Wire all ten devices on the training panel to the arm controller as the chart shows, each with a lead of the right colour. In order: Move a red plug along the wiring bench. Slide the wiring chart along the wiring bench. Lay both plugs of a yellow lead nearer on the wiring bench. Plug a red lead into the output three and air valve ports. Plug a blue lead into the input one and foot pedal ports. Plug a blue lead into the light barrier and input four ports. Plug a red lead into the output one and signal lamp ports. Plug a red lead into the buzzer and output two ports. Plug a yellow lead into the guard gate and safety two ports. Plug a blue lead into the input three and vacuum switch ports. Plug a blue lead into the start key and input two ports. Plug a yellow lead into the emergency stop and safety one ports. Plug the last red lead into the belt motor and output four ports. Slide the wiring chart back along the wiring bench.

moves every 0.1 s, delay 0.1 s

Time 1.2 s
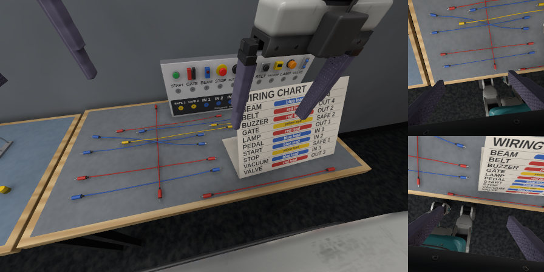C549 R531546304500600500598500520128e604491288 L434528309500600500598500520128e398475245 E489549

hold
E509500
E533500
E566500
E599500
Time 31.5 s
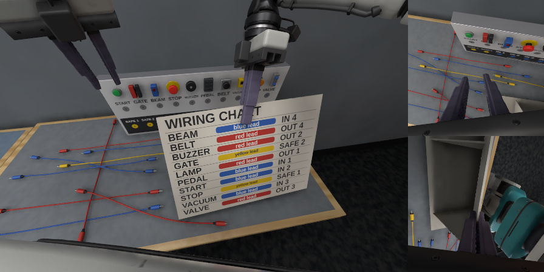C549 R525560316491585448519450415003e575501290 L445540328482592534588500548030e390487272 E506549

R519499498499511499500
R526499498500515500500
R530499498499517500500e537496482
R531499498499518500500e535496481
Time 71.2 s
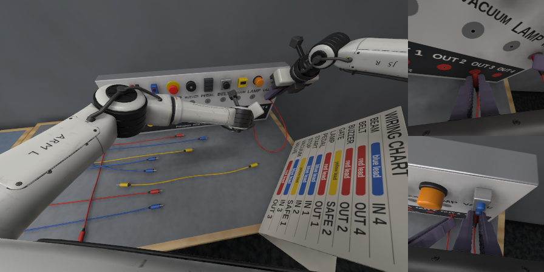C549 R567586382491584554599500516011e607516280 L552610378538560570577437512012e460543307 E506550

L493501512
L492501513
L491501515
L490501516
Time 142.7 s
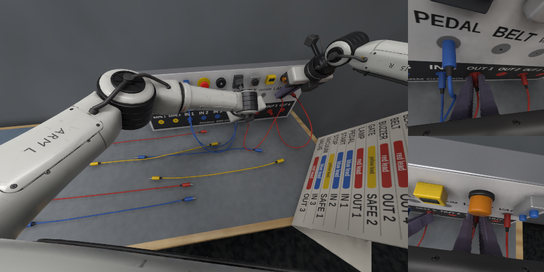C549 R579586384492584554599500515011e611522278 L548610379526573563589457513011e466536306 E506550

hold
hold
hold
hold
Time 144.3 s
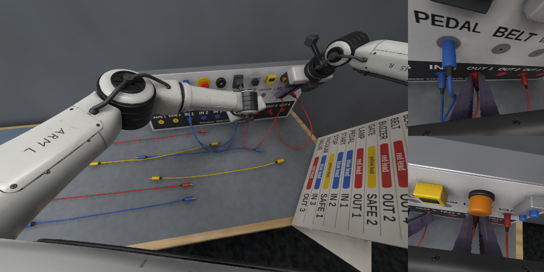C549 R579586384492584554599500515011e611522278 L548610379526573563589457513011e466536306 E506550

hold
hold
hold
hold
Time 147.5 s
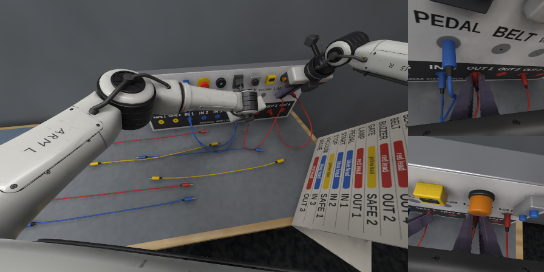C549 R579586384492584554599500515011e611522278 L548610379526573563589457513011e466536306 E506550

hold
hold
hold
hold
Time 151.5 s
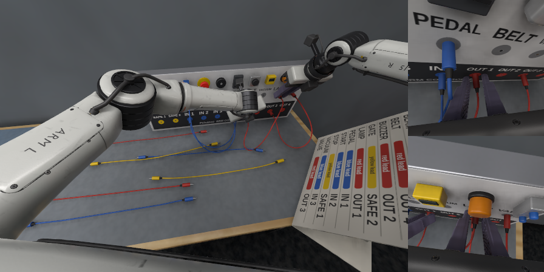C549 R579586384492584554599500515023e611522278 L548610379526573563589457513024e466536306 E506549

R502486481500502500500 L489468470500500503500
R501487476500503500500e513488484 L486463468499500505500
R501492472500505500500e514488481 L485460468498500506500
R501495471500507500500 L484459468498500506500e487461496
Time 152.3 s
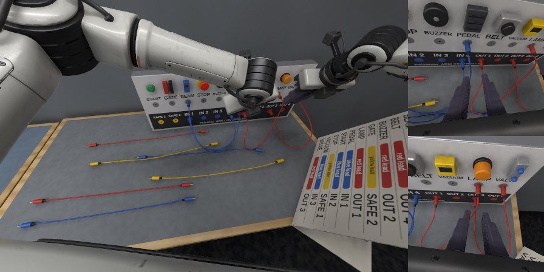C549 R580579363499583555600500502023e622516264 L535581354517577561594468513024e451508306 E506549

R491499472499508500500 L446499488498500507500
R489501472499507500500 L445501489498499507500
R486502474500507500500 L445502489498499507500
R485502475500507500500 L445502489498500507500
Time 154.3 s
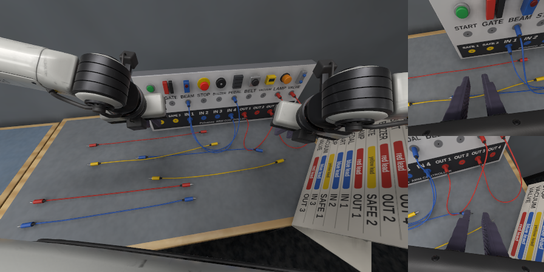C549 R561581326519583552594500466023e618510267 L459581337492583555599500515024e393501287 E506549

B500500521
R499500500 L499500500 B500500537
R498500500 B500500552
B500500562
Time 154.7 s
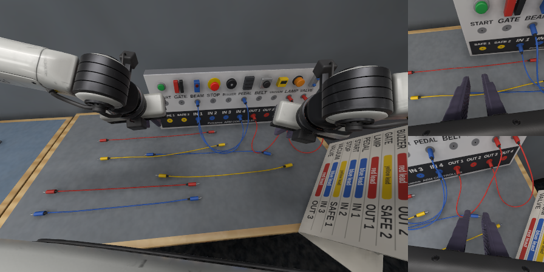C549 R560581326519583552594500466023e619510265 L458581337492583555599500515024e395501290 E506549

L499500500 B500500567
L499500499 B500500567
B500500564
B500500556
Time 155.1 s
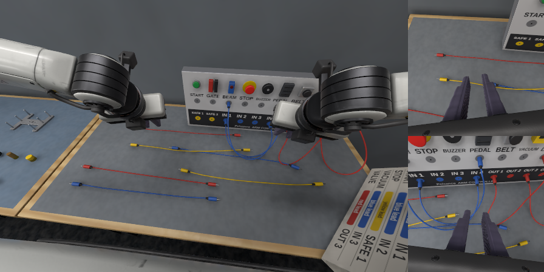C549 R560581326519583552594500466023e619510264 L458581336492583555599499515024e395501290 E506550

B500500545
L501500500 B500500531
B500500514
R501500500 L502500501
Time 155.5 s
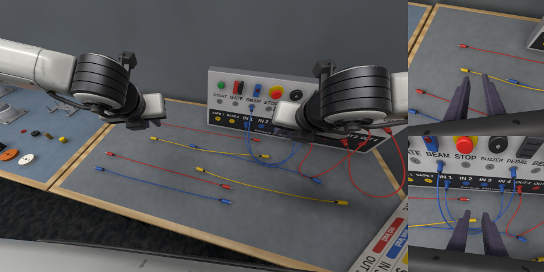C549 R560581326519583552594500466023e618510267 L458581336492583555599499515024e393501288 E506550

hold
R501500500
hold
hold
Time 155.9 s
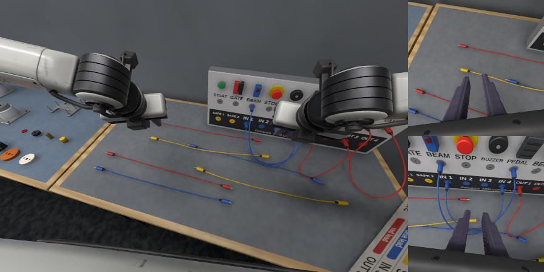C549 R561581326519583552594500466023e618510267 L459581337492583555599500515024e393501288 E506550

hold
L493500516500494500497
L486499533500488500500
L482500542500484500500
L482499543500482500500
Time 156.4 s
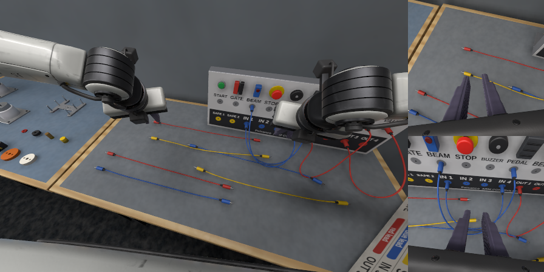C549 R561581326519583552594500466023e618510267 L456580344487584553597500524024e395502289 E506549

L483499540500482500500
L485499535501482500500
L487499531501481500500e524500514
L489499529501481500500
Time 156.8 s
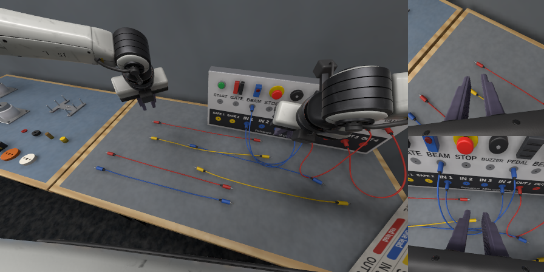C549 R561581326519583552594500466023e618510267 L448580361474584547587500549021e402504295 E506549

L489501527501481501500
L490505524500481501500
L491511520500481500500
L493518517501482500500
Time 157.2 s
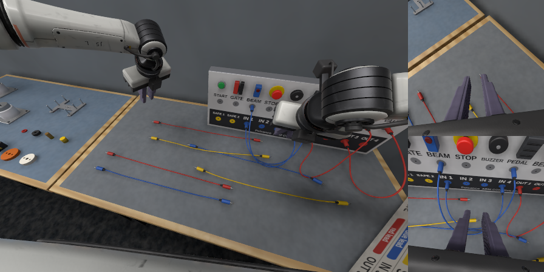C549 R561581326519583552594500466023e618510267 L443581373460584537569501572021e414506301 E506549

L495531512501482500500
L498543506501482500500
L500551502501482500500
L501551501501482500500
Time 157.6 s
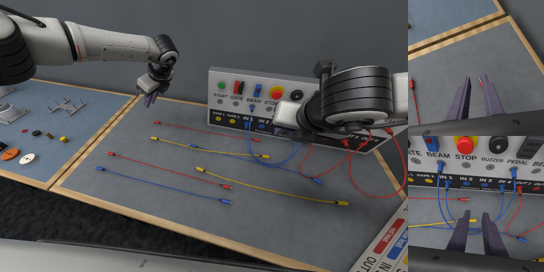C549 R561581326519583552594500466023e618510267 L441597378451584523543500590021e429520309 E506550

L500542500500486500500
L500530500500490500500
L500515500
L501505500501499500500
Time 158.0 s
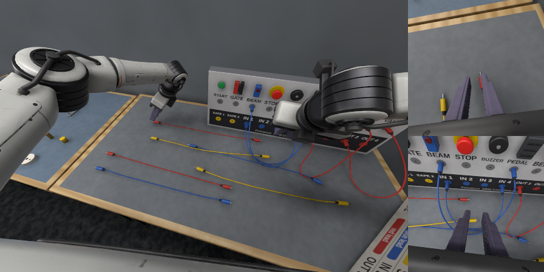C549 R561581326519583552594500466023e618510267 L441612378447584513525501597021e437531310 E506550

L500500500
hold
L500501502
L500509507500499500500
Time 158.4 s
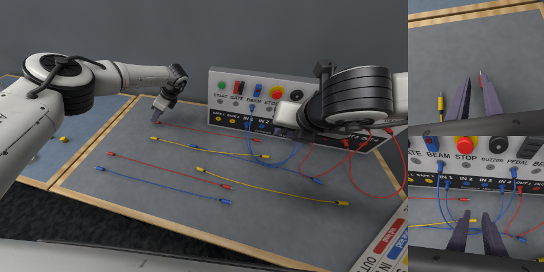C549 R561581326519583552594500466023e618510267 L441614378447584513524500597021e437532311 E506549

L501517510
L501520508
L501517503
L500510500
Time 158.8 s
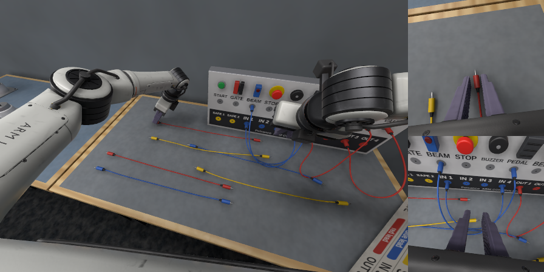C549 R561581326519583552594500466023e618510267 L441619381447584512523500597021e443539310 E506550

hold
hold
L500501501500500500479
hold
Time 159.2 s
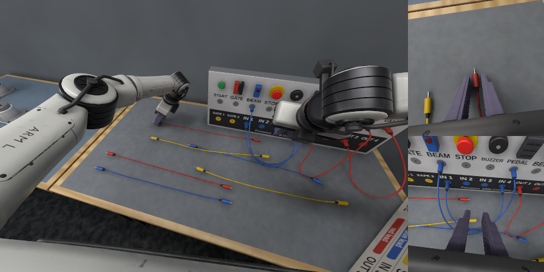C549 R561581326519583552594500466023e618510267 L441622381447584513523500597021e444540310 E506549

hold
hold
hold
hold
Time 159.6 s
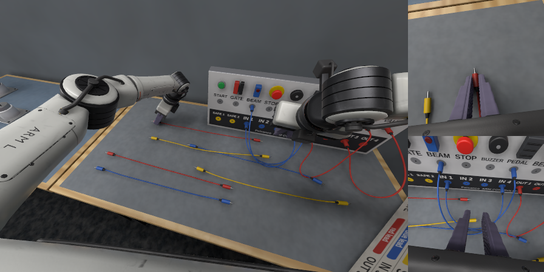C549 R561581326519583552594500466023e618510267 L441622381447584512523500597012e444540310 E506550

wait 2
L488491497
L475483494
L462485492
L455493490
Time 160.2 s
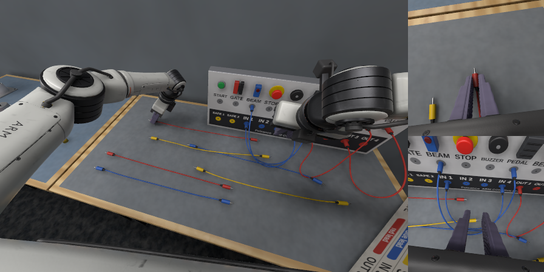C549 R561581326519583552594500466023e618510267 L434617380447584513523499597012e432533310 E506550

L453498489
L455500489
L464500491e469499492
L474500494
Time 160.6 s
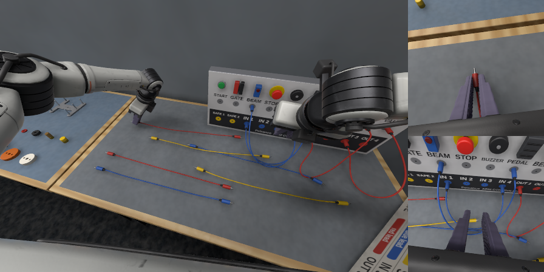C549 R561581326519583552594500466023e618510267 L417617376447584513523500597012e418530308 E506550

L486500497
hold
hold
R490500510500505500511
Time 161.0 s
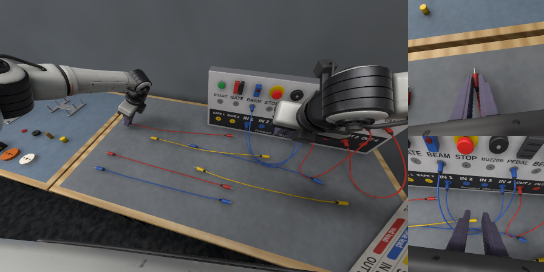C549 R561581326519583552594500466023e618510267 L410617374447584513523500597012e412530306 E506550

R478499520500511500500
R470499527500515500500
R467499530500516500500
R466499531500517500500
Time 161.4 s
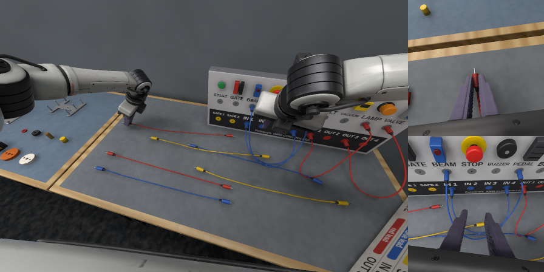C549 R553581333526584548588500453034e605508278 L410617374447584513523500597012e412530306 E506550

R465499531500517500500
R465500531501517500500
R466502531501517501500
R471513527501516501500
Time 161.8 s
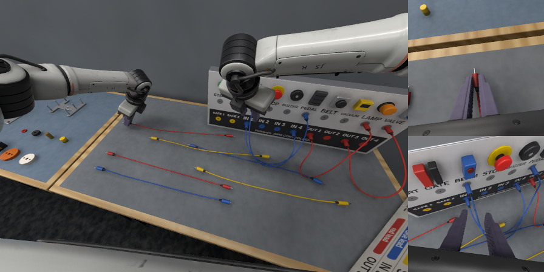C549 R538580347538584539573499432034e580510292 L410616374447584513523500597012e412530306 E506549

R477526522501515500500
R487539514501512500500
R496546506501508500500
R501549502501507500500
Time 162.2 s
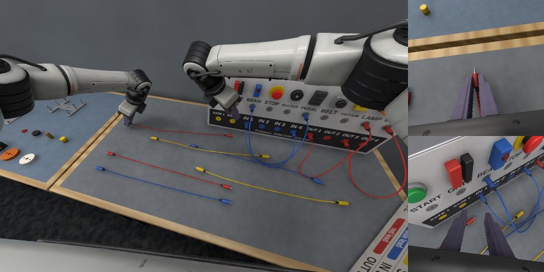C549 R527591356546584529555499417034e559519297 L410617374447584513523500597012e412530306 E506550

R501548501501506500500
R500538501501505501500
R500526500501503501500
R501513500
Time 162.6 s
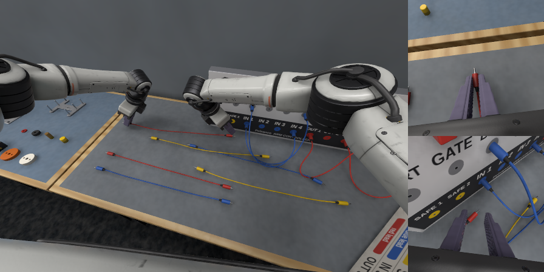C549 R527610356549584525546499411034e553532298 L410617374447584512523500597012e412530305 E506550

R500504500500500500500
hold
hold
R502509506500502500500
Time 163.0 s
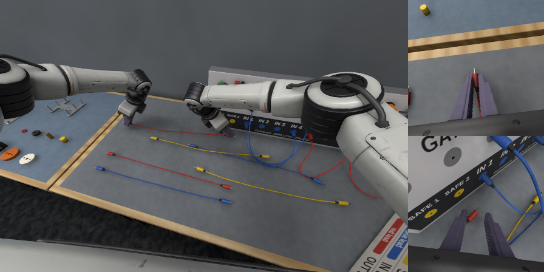C549 R527614357549584524545500411034e552534298 L410616374447584513523500597012e412530306 E506549

R503517511501504500500
R501520508
R500517503
R500511500500500500500
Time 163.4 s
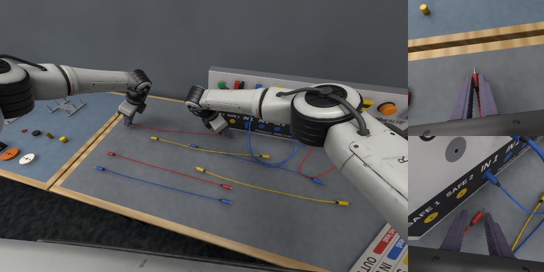C549 R528619359550584523542500409034e548539297 L410617374447584512523500597012e412530305 E506550

R500504500
hold
R499501500500500501466
hold
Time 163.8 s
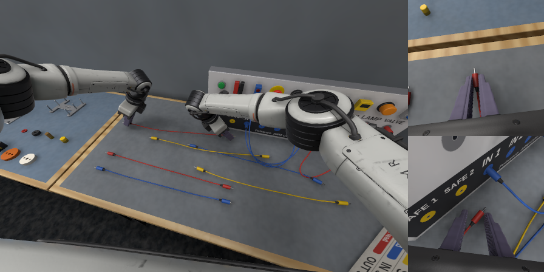C549 R528622360550584523542500409034e548540297 L410616374447584513523500597012e412530306 E506549

hold
hold
hold
hold
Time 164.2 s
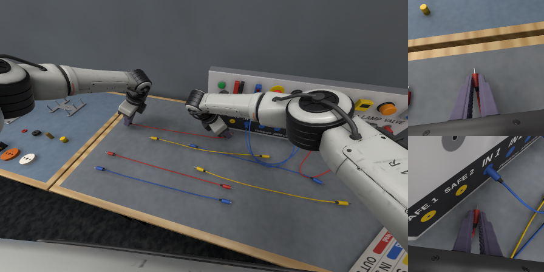C549 R528622360550584523542500409012e548540297 L410616374447584513523500597012e412530306 E506549

hold
hold
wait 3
R494487493500498500500 L506496499500501500500
R488470485500497500500 L513492498501503500500
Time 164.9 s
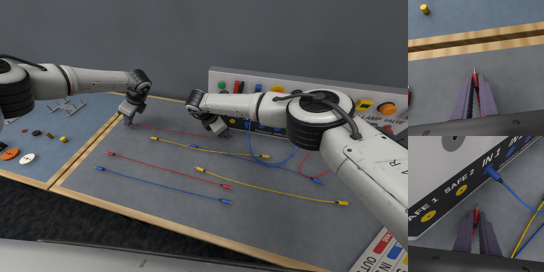C549 R528622360549584523542500409012e548540297 L410616374447584513523500597012e412530306 E506550

R489455487500495500500 L519490496502505499500
R492449492499493500500 L524490495502507498500
R494446496499492500500 L536488493503510497500
R495445496499492500500 L547485490504513497500
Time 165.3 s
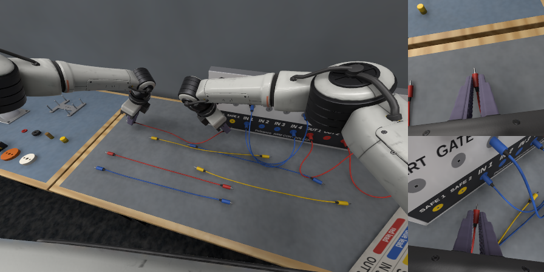C549 R523605355547584527549501413012e553528298 L417613372449584518530497595012e411526305 E506549

R502448493500491499500 L552483488505515497500
R511455488500490499500 L553483487505516497500
R526473480499490500500 L554483488504516497500
R539492474499491500500 L554483488504515497500
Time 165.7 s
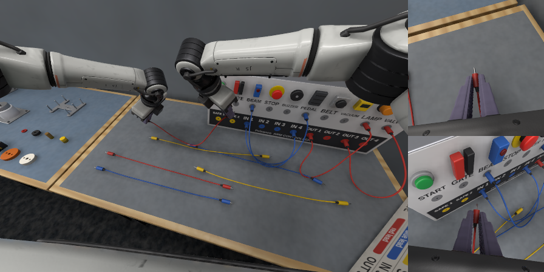C549 R526581350542584535563501422012e568511295 L442605367460584537552488584012e412518304 E506550

R545503472500491500500 L554484488505515496500e513487502
R546505472499492500500 L554484488505516496500
R547506472499492500500 L554485487504516496500
R548506474499492499500 L555486487504516495500
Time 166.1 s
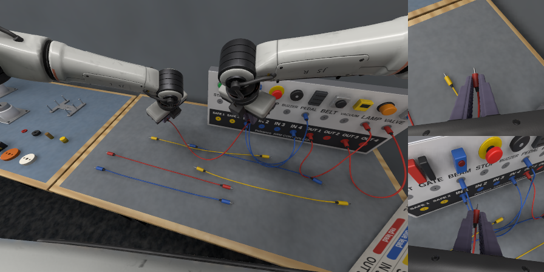C549 R542581340537584540572501431012e587509290 L463598362473583549568480571012e416514305 E506550

R550505477499492499500 L556487487503515495500
R550505480499492500500 L556488487503515495500
R551504482499492500500e550507453 L556489487503516494500
R551504484499492499500e547510448 L556490486502517494500
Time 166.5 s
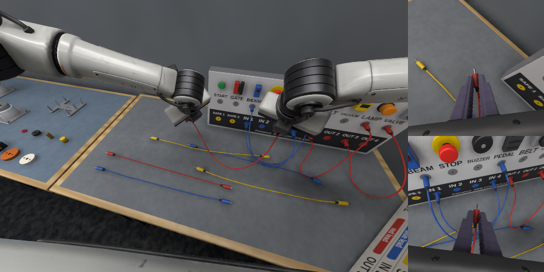C549 R563583330532584544581501441012e611511275 L487593356491581558580472552012e424512306 E506549

R551504487500491499500e542516443 L557490486502516494500
R552505489500491500500 L557491486502516494500
R552510493500492500500 L557491486502516494500
R551516497500492499500 L557490486502516494500
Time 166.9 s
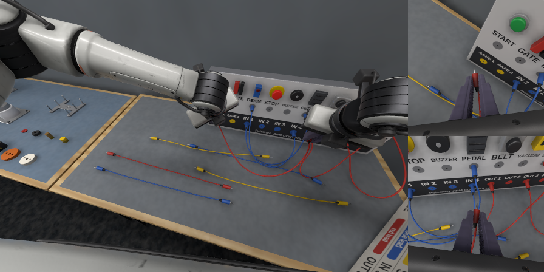C549 R586585324525584548588501453012e630518249 L512588350512579560588463530012e432512308 E506550

R548523503500491499500 L558492487502516494500e523502501
R544528508500491499500 L558493489502516493500e523502500
R541532511500491499500 L558495491501516493500e523508501
R538533513500492500500 L558498493500516493500e524513501
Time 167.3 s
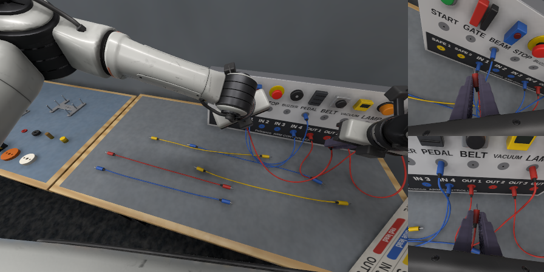C549 R609596325518584551594500466012e636529227 L541584344536575556588454505012e445514308 E506550

R530528516500494500500 L559501494500516493500
R522522518500496500500 L558501496500516494500
R513516521 L549502502500513495500
R507512520 L539503508500510495500
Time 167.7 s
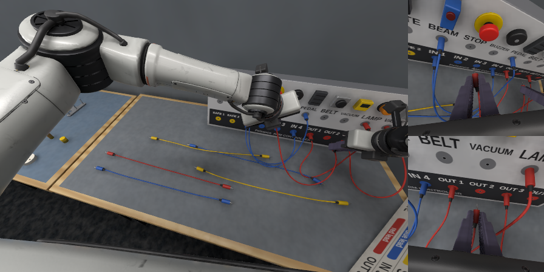C549 R620607331514584552597500474012e636530228 L563584342552572546584447487012e455519308 E506549

R502507513 L525503516500506496500
L512503521
L504502514
hold
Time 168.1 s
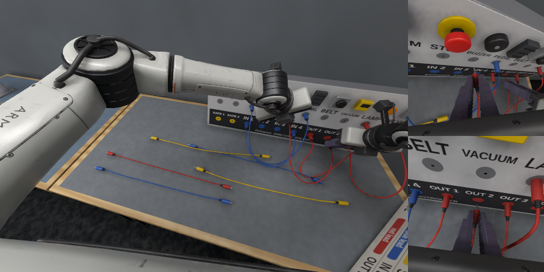C549 R622610337514584552597500474012e636529234 L575586347560569541580443480012e462525307 E506550

L499500501
R500500500500499500500
hold
hold
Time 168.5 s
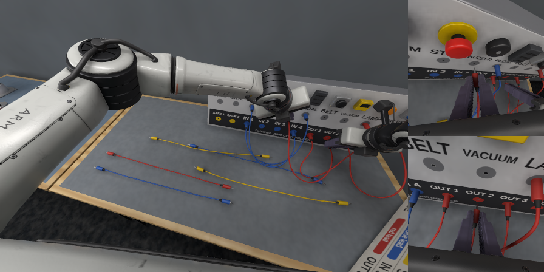C549 R622610337514584552597500475012e636529234 L575586349560569541580443479012e463525307 E506549

hold
hold
R501499502 L501501502
R501498505 L502501504
R501499506 L503501505
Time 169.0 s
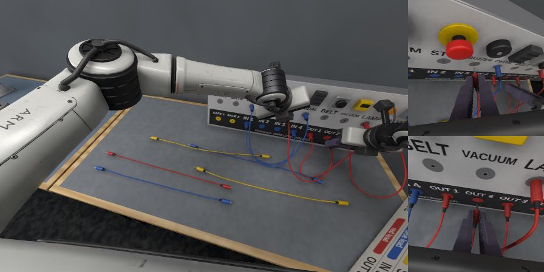C549 R622610337514584552597500475012e636529234 L576586350560569541580443480012e463525307 E506549

R502500505 L502500505
R502500505 L502500505
R501500505 L502500505
R501500506 L501500506
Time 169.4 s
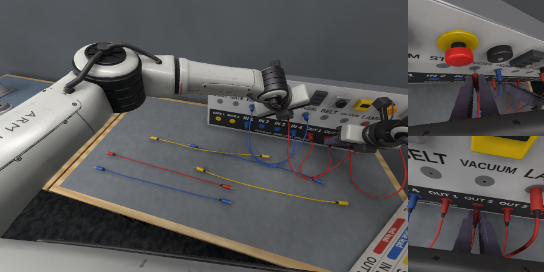C549 R623610340514584552597500475012e635529236 L577586352560569541580443480012e464526306 E506550

R502500507 L501500507
R502500508 L501501508
R501500507 L500501510
R501500508 L499501509
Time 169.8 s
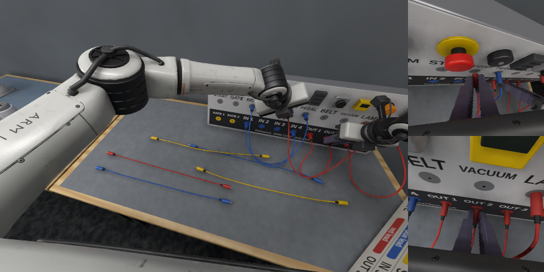C549 R623610341514585552597500475012e635529239 L577586354560569540580443479012e465527306 E506550

R502500509 L499501511
R502500510 L498501513
R502500512 L498501515
R502500512 L498501516
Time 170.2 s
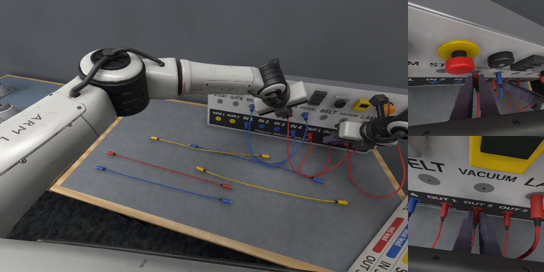C549 R624610342513585551597500475012e635529240 L577586355560570539579443479012e466528307 E506549

hold
L497501510
R501500506 L498501508
R501500505 L499501506
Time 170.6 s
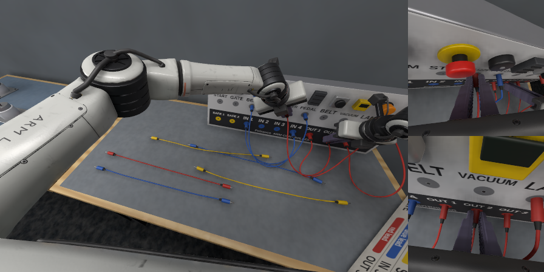C549 R624610343514585551597500475011e634528241 L577586355561569539579443479012e466529307 E506549

R501500504 L499501504
R501500503 L500501502501499501500
hold
hold
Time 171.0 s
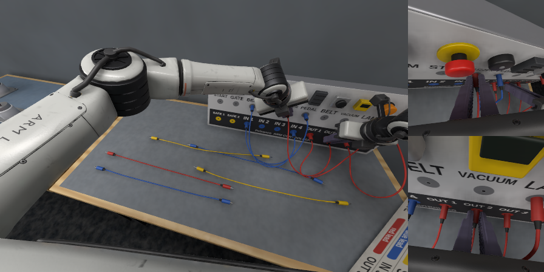C549 R624610342513585551597500475011e635529240 L577586355560569540580443479012e466528306 E506550

hold
hold
hold
R500501501500500500500
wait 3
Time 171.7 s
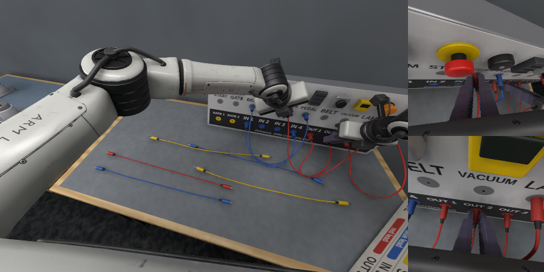C549 R624610342513585552597500475011e635529240 L577586355560569540580444479012e466528306 E506550

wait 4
R500501500500500500512 L500501501500500500512
hold
hold
hold
R500499500 L500499499
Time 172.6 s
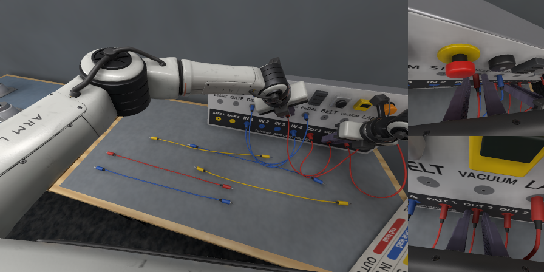C549 R624610342514585551597500475023e635529239 L577586355560569540580444479024e466528306 E506549

R500496498 L491492491500498500500
R499493495 L478485481500497501500
R498491492 L465485473501492504500
R498491490 L457490470500486506500
